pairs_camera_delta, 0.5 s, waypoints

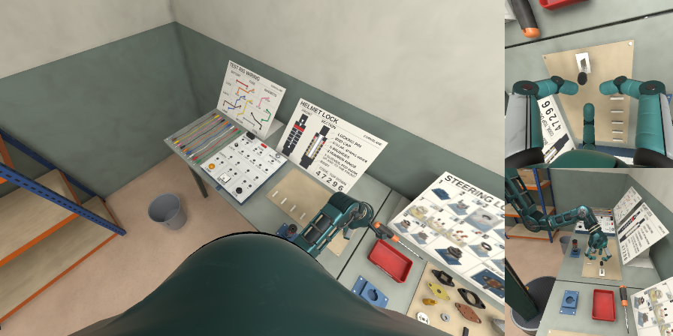R 362 209 735, 16 50 85, -98 18 8, 36, tips 0 -26 137, 23 13 137, -23 13 136. Base. Camera 833, 0 -57 -82

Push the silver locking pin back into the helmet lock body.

position x=+15 y=+0 z=+3 rotation rx=+0.4 ry=+0.6 rz=-0.1 thumb thumb_x=+0 thumb_y=+0 thumb_z=+0 index index_x=+0 index_y=+0 index_z=+0 middle middle_x=+0 middle_y=+0 middle_z=+0 | base forward=+0 left=+0 turn_left=+0.0
